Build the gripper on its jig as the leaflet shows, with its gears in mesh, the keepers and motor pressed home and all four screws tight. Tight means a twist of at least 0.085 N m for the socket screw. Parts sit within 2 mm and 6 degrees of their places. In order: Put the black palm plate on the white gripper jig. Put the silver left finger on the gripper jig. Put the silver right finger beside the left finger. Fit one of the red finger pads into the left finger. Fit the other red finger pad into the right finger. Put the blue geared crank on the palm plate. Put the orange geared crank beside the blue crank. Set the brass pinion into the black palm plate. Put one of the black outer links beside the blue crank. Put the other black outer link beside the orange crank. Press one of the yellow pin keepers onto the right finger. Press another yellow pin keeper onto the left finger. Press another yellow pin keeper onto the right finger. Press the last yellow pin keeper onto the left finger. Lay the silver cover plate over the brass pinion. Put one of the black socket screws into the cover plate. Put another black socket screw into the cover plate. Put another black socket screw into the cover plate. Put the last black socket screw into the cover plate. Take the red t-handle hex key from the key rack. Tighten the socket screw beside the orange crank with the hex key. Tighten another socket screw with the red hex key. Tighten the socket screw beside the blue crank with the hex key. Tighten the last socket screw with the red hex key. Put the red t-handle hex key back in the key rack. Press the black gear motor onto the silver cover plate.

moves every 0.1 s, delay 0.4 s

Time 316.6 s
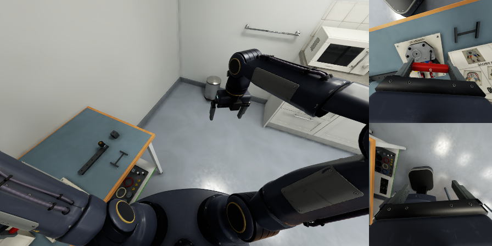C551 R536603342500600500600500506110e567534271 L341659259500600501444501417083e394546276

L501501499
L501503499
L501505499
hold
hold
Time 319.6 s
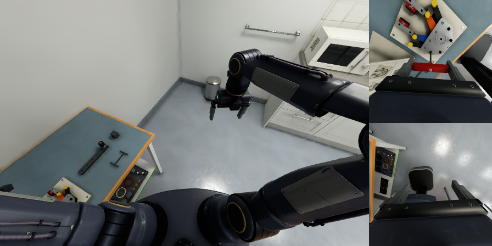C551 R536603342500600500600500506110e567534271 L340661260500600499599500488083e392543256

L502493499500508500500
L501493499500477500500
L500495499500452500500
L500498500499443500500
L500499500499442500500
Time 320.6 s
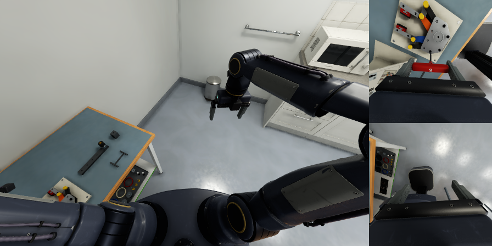C551 R536603342500600500600500506110e567534271 L340659260500600499599500515083e393542257

L501499499500440500500
L501499499500442500500
L501499499500440500500e500501504
L500499498500441500500
L501499498500441500500
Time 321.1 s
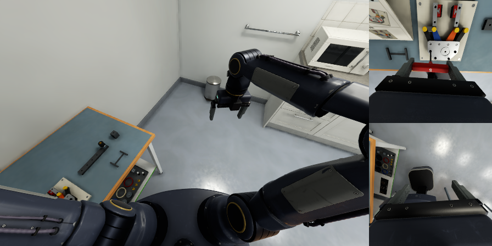C551 R536603342500600500600500506110e567534271 L340659259501600499530500595083e393543260

L501499499500441500500
L501500499500441500500
L501499499499441500500
L502499499499440500500
L501499500500442501500
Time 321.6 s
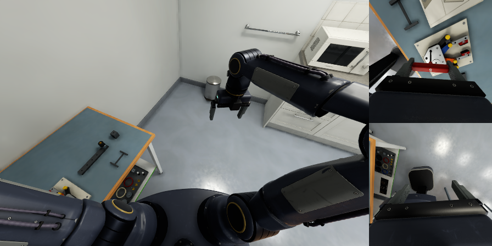C551 R536603342500600500600500506110e567534271 L340659259501600500427501569083e393543264

L501499500500440501500
L501499499500441500500
L501499499500442500500
L501500499500449500500
L502500500500457500500e500502509
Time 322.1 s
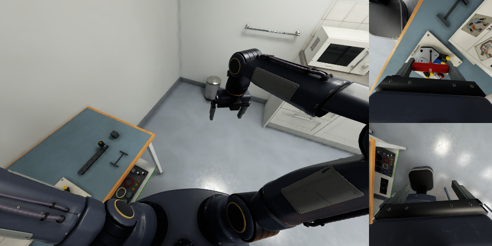C551 R536603342500600500600500506110e567534271 L340659259500600501406500465083e394544269

L501500500500470500500
L501501499500482501500
L501501499500492500500
L501501499500498500500
L500503499
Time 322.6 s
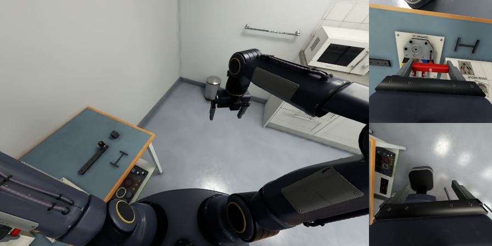C551 R536603342500600500600500506110e567534271 L341659259500600501466501406083e394545275

L501505499500500500500
L501504499
hold
hold
L501500499500525500500
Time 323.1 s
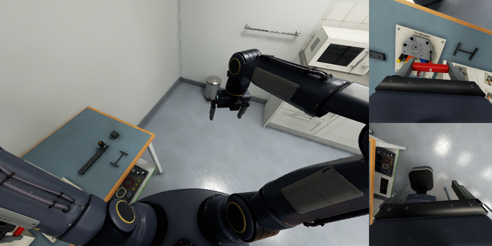C551 R536603342500600500600500506110e567534271 L340661259500600500473500404083e393547276

L501499499500549499500
L501499499500558499500
L501499498500558499500
L501499498500558500500
L501499499501559500500
L501499499500559499500
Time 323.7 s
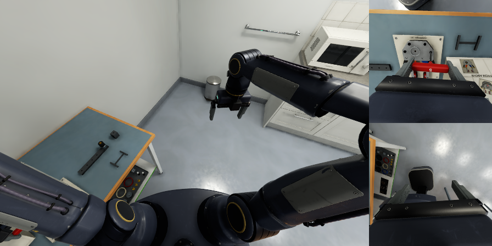C551 R536603342500600500600500506110e567534271 L340661259500600500432500426083e393545272

L500499499500558499500
L500499499500559499500
L501499499500558500500
L501499500500559500500
L501499500500559499500
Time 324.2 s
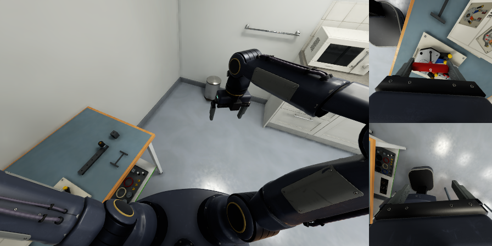C551 R536603342500600500600500506110e567534271 L340661259500600499404500528083e392544266

L501499500500559499500
L501499500501559499500
L501499500501559499500
L501499500500558500500
L502499500500560500500
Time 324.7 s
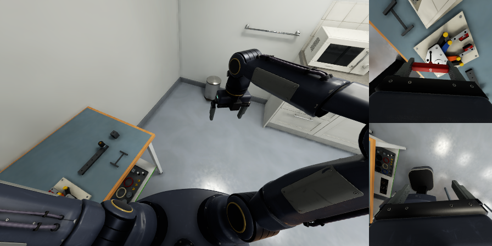C551 R536603342500600500600500506110e567534271 L340661259500600499481501598083e392544261

L502499500501560499500
L502499500501559499500
L502499500501558499500
L502499500500559500500
L502499500500559500500
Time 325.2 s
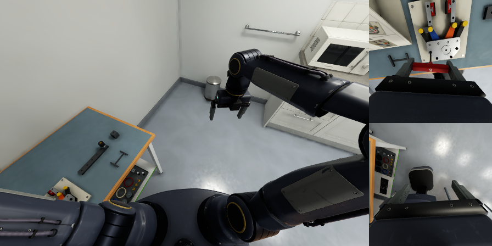C551 R536603342500600500600500506110e567534271 L340661259499600499580501560083e392543257

L502499499501559499500
L502498499501555499500
L502496499500533499500
L502493499500508500500
L501493499500477500500
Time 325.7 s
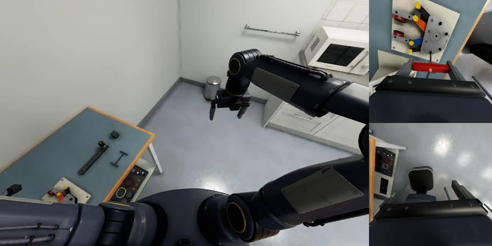C551 R536603342500600500600500506110e567534271 L340661260499600499589501455083e392543254

L500496500500453500500
L500498500499442500500
L500499499499442500500
L500499499500441500500
L500499499500440500500
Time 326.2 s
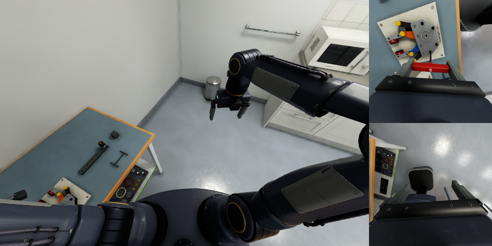C551 R536603342500600500600500506110e567534271 L340659259500600500581500442083e393542254

L501499499500440500500e500500502
L501499499500440501500
L500499498500441501500
L500499499500442500500
L501499499500442500500
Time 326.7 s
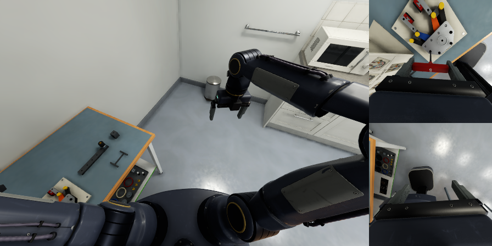C551 R536603342500600500600500506110e567534271 L340659260500600499588500547083e393543256

L501499499500441500500
L501499499500441500500
L501499499500440500500
L501499499500440500500
L501499499500440500500
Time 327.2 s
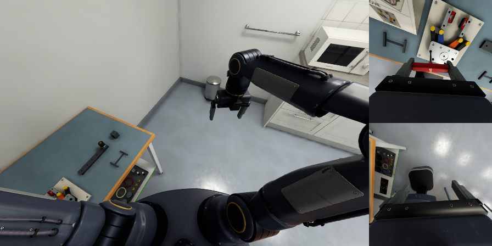C551 R536603342500600500600500506110e567534271 L340659259500600499497501600083e393543260

L501499499500441500500
L501499499500442501500
L501499499500440501500
L501499500500441500500
L502499500500442500500e501501508
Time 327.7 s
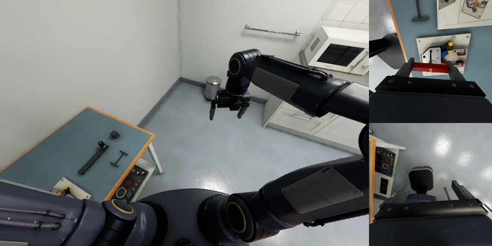C551 R536603342500600500600500506110e567534271 L340659259501600500409501541083e393543264

L501499499500441500500
L501500499500447500500
L501500500500457500500
L501500499500471500500
L501501499500482500500
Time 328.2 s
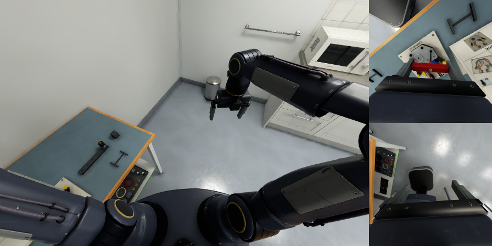C551 R536603342500600500600500506110e567534271 L340659259500600501423500437083e394544269

L501501499500492500500
L501501499500497500500
L501503499
L501505499
L501504499
